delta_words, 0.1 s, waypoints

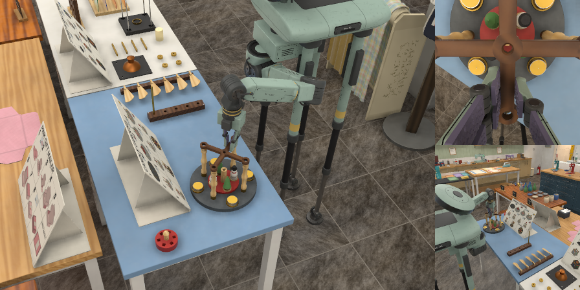R 73 1244 1296, 0 100 0, -89 0 45, 15. Base. Camera 1430, 2 70 72, 100 -2 0

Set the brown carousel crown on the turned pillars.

R down 7 ccw 1 close 7 B500500500
